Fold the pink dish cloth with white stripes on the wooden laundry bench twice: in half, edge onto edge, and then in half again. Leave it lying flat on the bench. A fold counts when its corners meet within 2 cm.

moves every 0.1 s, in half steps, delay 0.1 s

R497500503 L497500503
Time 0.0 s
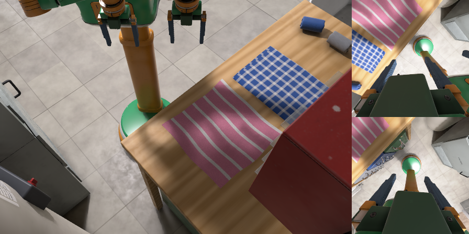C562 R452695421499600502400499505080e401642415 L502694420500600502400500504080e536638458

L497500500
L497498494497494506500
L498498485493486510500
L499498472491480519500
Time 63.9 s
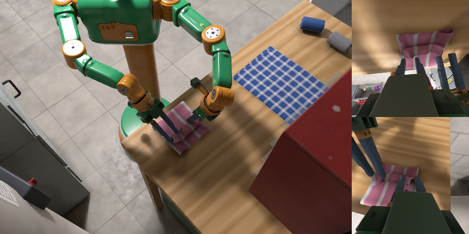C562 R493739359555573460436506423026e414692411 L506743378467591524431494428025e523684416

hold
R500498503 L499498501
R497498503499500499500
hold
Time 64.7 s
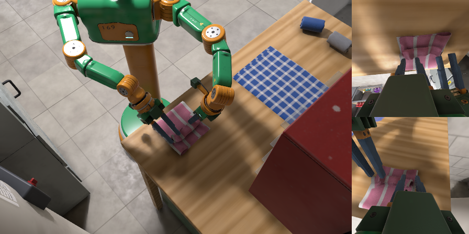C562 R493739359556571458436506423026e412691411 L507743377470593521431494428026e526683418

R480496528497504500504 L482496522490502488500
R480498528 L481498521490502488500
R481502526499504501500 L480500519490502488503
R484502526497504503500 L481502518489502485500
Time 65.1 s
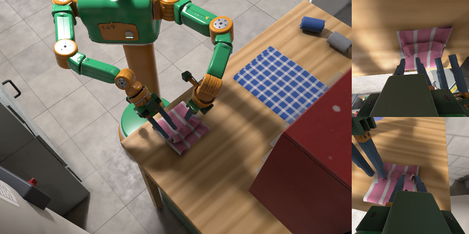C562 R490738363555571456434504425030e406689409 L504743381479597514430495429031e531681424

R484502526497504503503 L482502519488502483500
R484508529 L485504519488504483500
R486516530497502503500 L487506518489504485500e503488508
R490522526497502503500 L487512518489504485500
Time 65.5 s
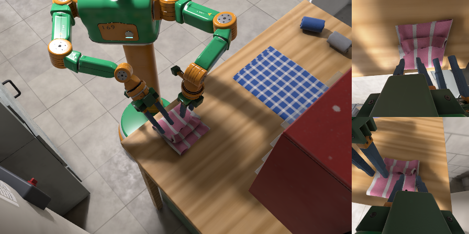C562 R487739369553571453432502427033e403689409 L501744384491600505427497431031e532679426

R491524519497502503500 L486518515489504485503
R493522513 L491520510491504486500
R495518509500500503500 L496518504493502490500
R496516504 L500516500497502494500
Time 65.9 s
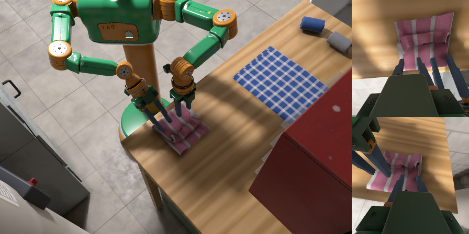C562 R486744372551571451431499428033e403691409 L499747385502600497426500433034e532679426

R497514503 L503512500497500497500
R497510503 L501508499497500497500
R497508503 L503506497
L507504493
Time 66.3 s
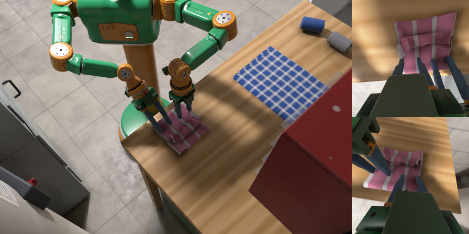C562 R486746372550571451431499428033e404693409 L500750385505600495425500433034e532680426

R497502503 L509502490
L511502488
R497500503 L511500488
L511498488
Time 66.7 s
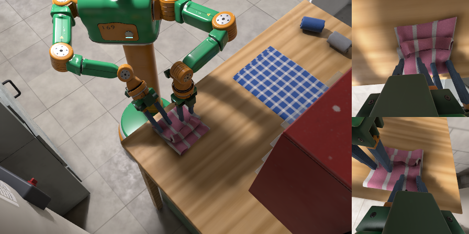C562 R485747372550571451431499428033e404693409 L503751382505600496425501433034e532680425

L509498490
L509498490
L511498488
L512500487
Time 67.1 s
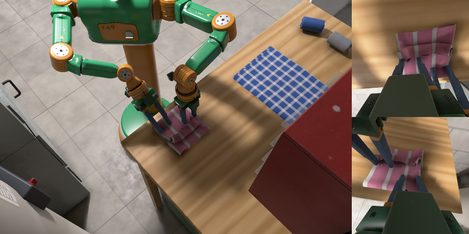C562 R485747372550571451431499428033e403693409 L505750379504600496425500433034e531680425

L512500487
L512500487499500499497
L511500488499500499509
L511498488
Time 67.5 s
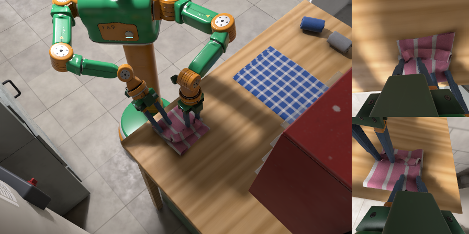C562 R485747372550571451431499428033e403693409 L508751376505600496425501433031e531681424

L511496488
L511496488
L511498491
L507498495
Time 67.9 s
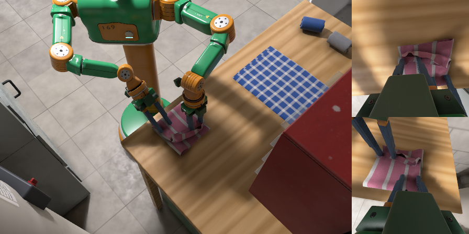C562 R485747372550571451431499428033e403693409 L511750373505600496425501433033e530681423

hold
hold
hold
hold
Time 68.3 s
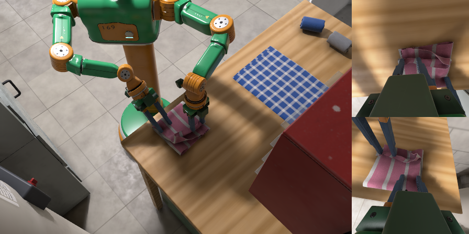C562 R485747372550571451431499428033e403693409 L511750373505600495425501433033e530681423

hold
R499500501 L497500500
hold
hold
hold
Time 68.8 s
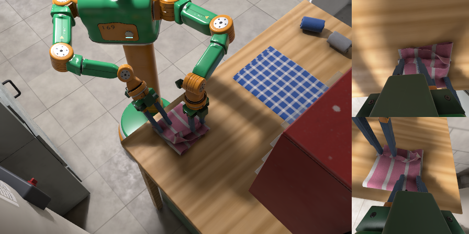C562 R485747372550571451431499428033e404693409 L511750372505600495425501433033e530681423

L501498499499500499500
L507500493497500497500
L508500491497500497500
L508500491497500497500
L508498491496500496500
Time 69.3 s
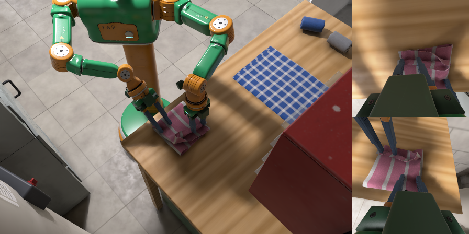C562 R485747372550571451431499428033e404693409 L513750370506600494426501433033e529681423

L508498491
L509498490497500497500
L511500488497500497500
L511500488496500496500
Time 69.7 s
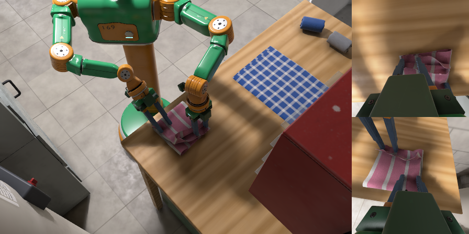C562 R485747372550571451431499428033e404693409 L515750368508599492425501433033e529681422

L508500488494500497500
L508500488494500497500
L509500490497500497500
L508500491497500497500
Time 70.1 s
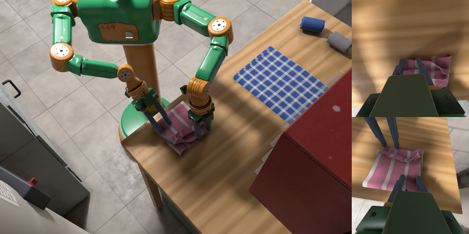C562 R485747372550571451431499428033e404693409 L518750365510599489426500433033e528682421

L508498491496500496500
L511492491496500496500
L510484493496500496500
L503476494
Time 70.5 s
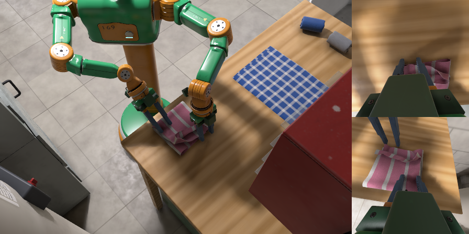C562 R485747372550571451431499428033e404693409 L520750362512598487426500433033e528681421

L494470495
L483466495
L476470500
L482480502
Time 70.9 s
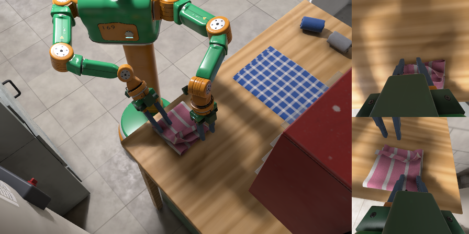C562 R485747372550571451431499428033e404693409 L519744361513598486425500433033e526679420

hold
hold
hold
L490496507501500501505
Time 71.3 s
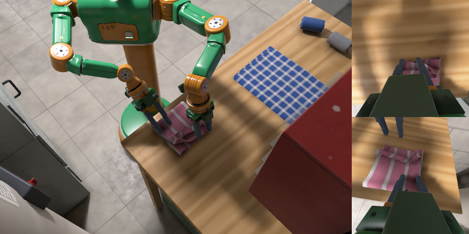C562 R485747372550571451431499428033e404693409 L517742361513598486426500433033e526678420

L482492513504500504512
L475492518506500505500
L470494521507500507508
L466494523507500507500
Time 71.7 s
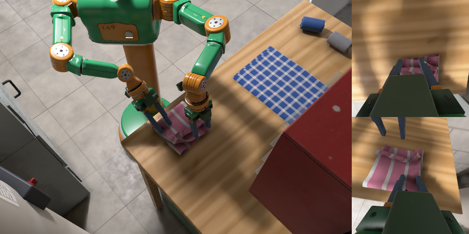C562 R485747372550571451431499428033e404693409 L514741363510599489426500433053e526678420

L466494523509500508508
L464496524509500508500
L464500527510500507508
L462504530507500507500
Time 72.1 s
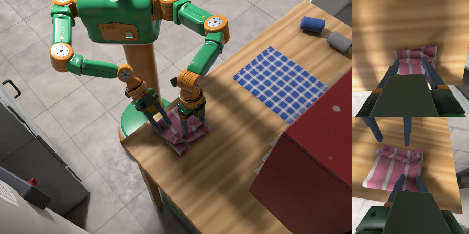C562 R485747372550571451431499428033e404693409 L506740368505600495426500433069e525677419

L460506531507500507508e497496497
L463510528506500505500
L468514522506500505500
L478516515504500504500
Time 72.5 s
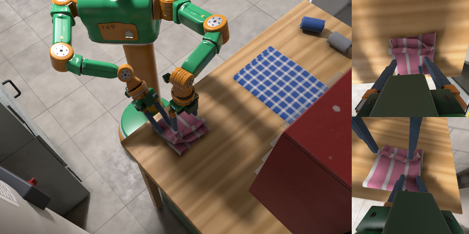C562 R485747372550571451431499428033e404693409 L499742373501600500426501433077e525677419

L488518508503500503500
L493520505
L496520504
L496520504
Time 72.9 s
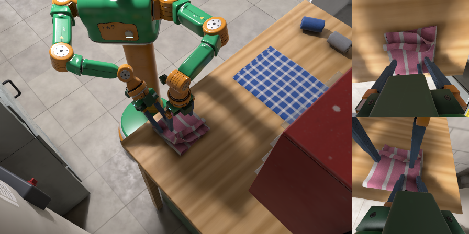C562 R485747372550571451431499428033e404693409 L497746374500600502426501433077e524679418

L497520503
L499520501
L500518500
L504510496
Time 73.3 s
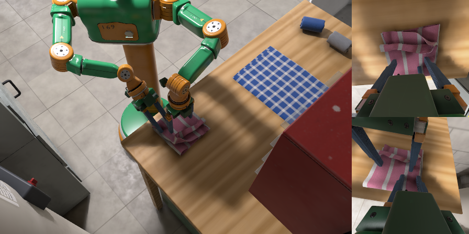C562 R485747372550571451431499428033e404693409 L497751375500600502426501433077e524681418

L508504491
L509500490
L508500488500500500500
L508498488
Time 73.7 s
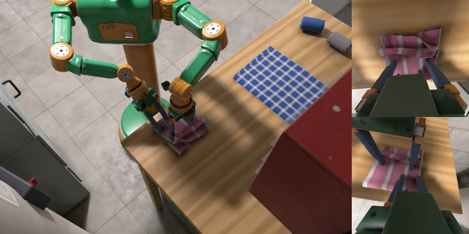C562 R485747372550571451431499428033e404693409 L498752372499600502426501433077e524681417

L509498490
L510500493
L510500493
L509500490
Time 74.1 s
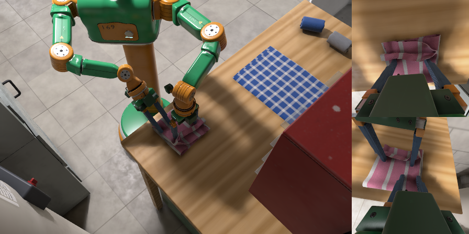C562 R485747372550571451431499428033e404693409 L501752370499600502426501433077e523682416

L508498488
L509498490
L511498488
L511498488
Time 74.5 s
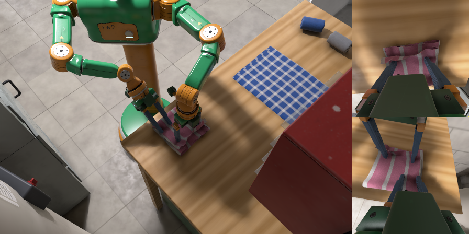C562 R485747372550571451431499428033e404693409 L503752367499600502426501433077e521682415

L509498490
hold
L501500501
hold
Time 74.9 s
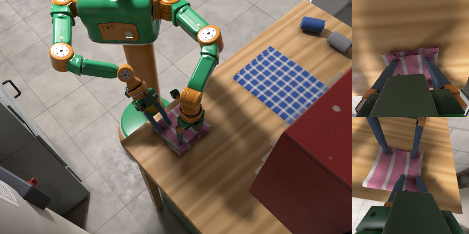C562 R485747372550571451431499428033e404693409 L505752365499600502425501433077e521683414

hold
L501498499
L503498494
L503502494
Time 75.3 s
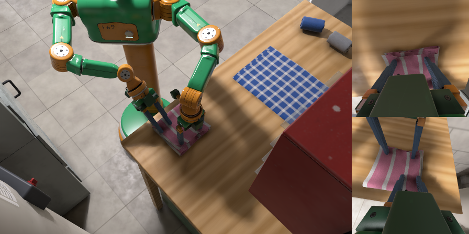C562 R485747372550571451431499428033e404693409 L505751364499600502426501433077e520683414

L503504497
L503506500
L500506503
hold
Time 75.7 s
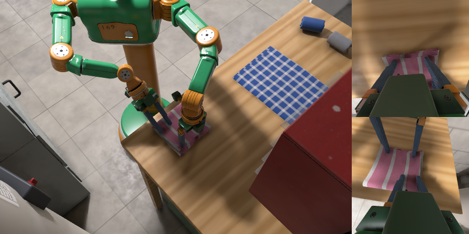C562 R485747372550571451431499428033e404693409 L506752363499600502425501433077e519683413

L500506503
hold
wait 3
L500502503
L500498503
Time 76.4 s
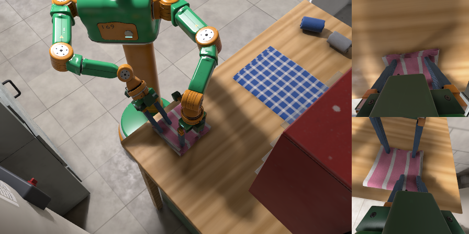C562 R485747372550571451431499428033e404693409 L506752363499600502425501433077e519683413

L500492500
L500482500
L500472500
L501466501
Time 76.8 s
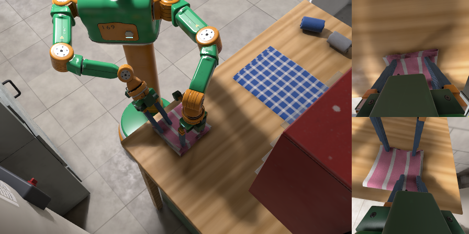C562 R486747372550571451431499428033e404693409 L507749363499600502426501433077e519682414

L504466498
L504468496
L504472496
L503478497
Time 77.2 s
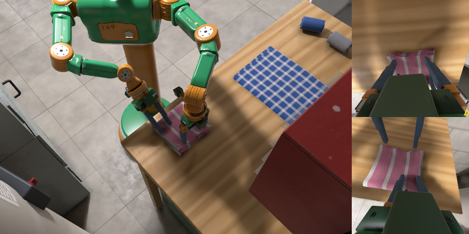C562 R485747372550571451431499428033e404693409 L508743361499600502426501433077e518680413

L501488499
hold
L499498504
hold
L497500503
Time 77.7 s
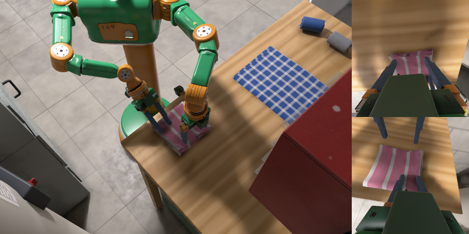C562 R485747372550571451431499428033e404693409 L508741361499600502426501433077e517679413

L491504498499500499500
L484508494497500497500
L480510492496500496500
L478512491494500497500
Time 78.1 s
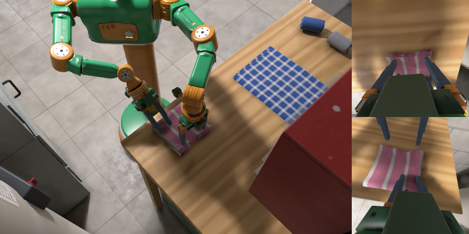C562 R485747372550571451431499428033e404693409 L506743359501600500426501433077e515680412

L480514492493500496500
L486516495494500495500
L491516498
L494518500
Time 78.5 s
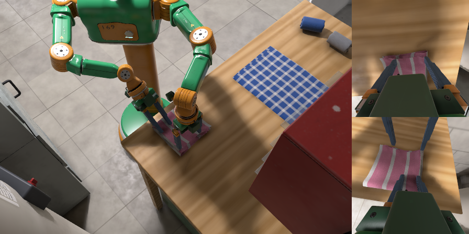C562 R485747372550571451431499428033e404693409 L504746357504600497426501433077e514681411

L497518503
L499518504
L499518504
L497518506
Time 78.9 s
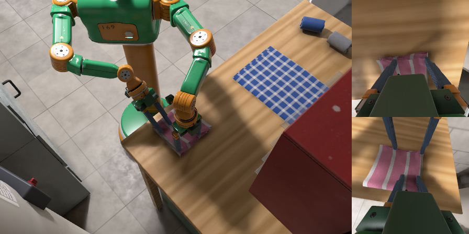C562 R485747372550571451431499428033e404693409 L503750357504600497426501433077e514683411

L496516504
L496514504
L497510503
L499506504500500500503
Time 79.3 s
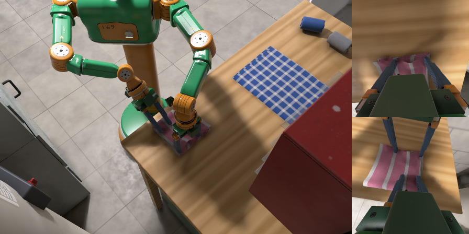C562 R485747372550571451431499428033e404693409 L503752357504600496426501433077e515684410

hold
hold
L499506501
hold
R499496501 L499502501
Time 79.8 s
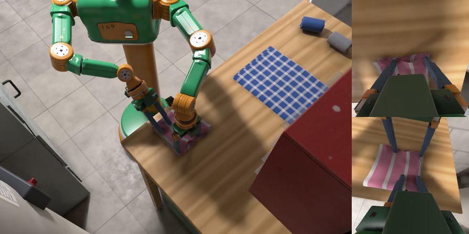C562 R485747372550571451431499428033e404693409 L503752357504600497426501433079e514684410

R497490500 L499498501
R496484502 L497490503
R493478505500500500511 L499480504
R489470506 L497468506
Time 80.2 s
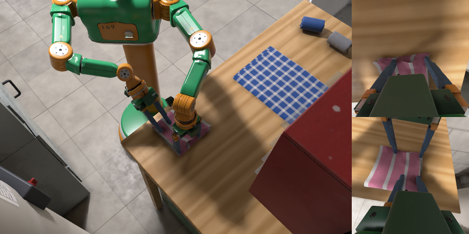C562 R485745372550571451431499428033e403691409 L503751357504600497426501433080e515683411

R483468509499500499526 L499460504
R475470507 L507456504499500499500
R468474506500496500520 L517454505497500497500
R463476504500492500500 L526454507
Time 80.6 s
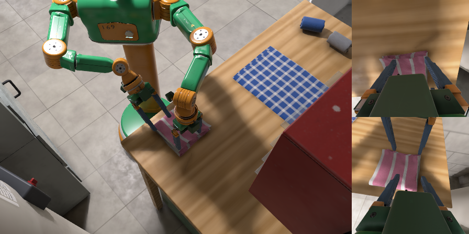C562 R481739373551571451431499427070e397686409 L504743357504600496426500433080e516679412

R465480503500492500500 L529460510
R476488502 L519476509
L507492507
hold
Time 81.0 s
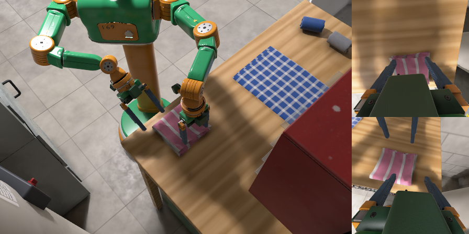C562 R476735373553571453434499424080e392684409 L509736358504600495426500433080e518677414

hold
L505504510500500500490
L511508518500500500477e513496509
L515512525
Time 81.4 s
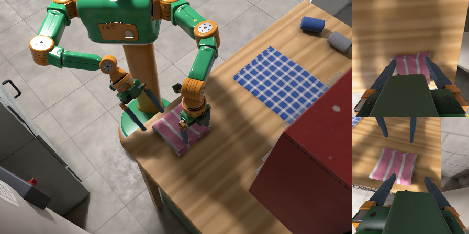C562 R476735373553571453434499425080e392684409 L510737359504600495426500433068e519677415

L518512528501500501483
L520514529
L517518529501500501482
L514520526
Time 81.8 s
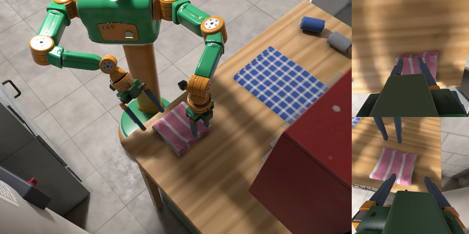C562 R476735373553571453434499425080e392684409 L515740364504600496426500433031e525677419

L514518524504500501484
L511518521
L505520518
L502522513
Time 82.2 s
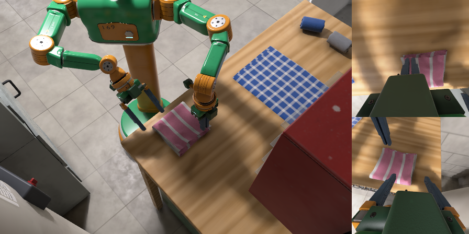C562 R476735373553571453434499425080e392684409 L517744368503600497426500433005e529679422

L502520510
L502520507
L500518508
L499518507
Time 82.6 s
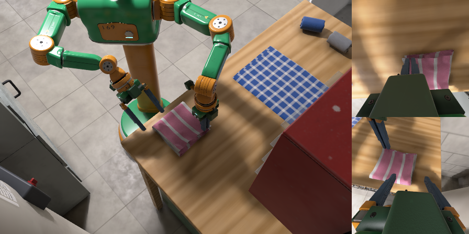C562 R476735373553571453434499425080e392684409 L518749370503600498426501433005e530681423

L499514504
L500512503
L500510503500500500497
L497508503
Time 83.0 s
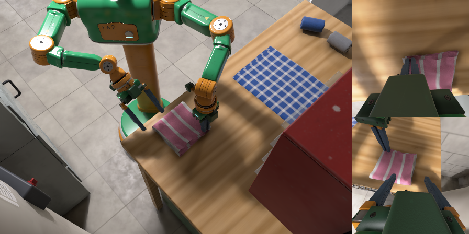C562 R476735373553571453434499425080e392684409 L518752370503600498426501433004e530682423

L497504503500500500507
hold
hold
L499504501
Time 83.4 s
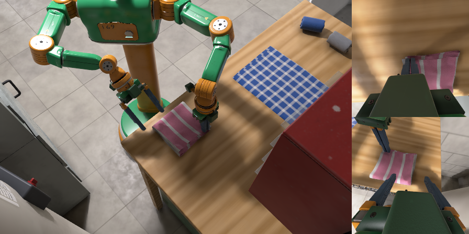C562 R476735373553571453434499425080e392684409 L518752370503600498426501433003e530682423

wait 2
R494494503500498500500 L499500501
R490490505501498501500 L499496501
R485486508 L497490500
R482484511 L497484500
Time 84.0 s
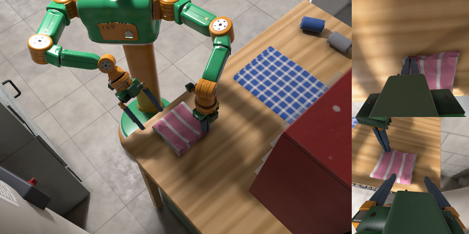C562 R474734374553571454435499424080e390683410 L518752370503600498426501433004e530682423

R481482512501500501500e486476506 L499478501
R481482512501498501500e486478506 L499474504500500500509
R479482511501498501500 L499470504501500501500
R478482509503498503500 L500466506503500503526
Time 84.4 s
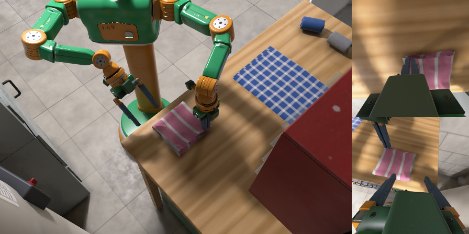C562 R470730376553572455436499423080e386679411 L519746370502600498426501433013e530680423

R478480509 L500462508504500504500
R478480509 L500458511504500504516
R476480511501500501500 L504454517506500505500
R478482512502498504500 L505452518506500505514
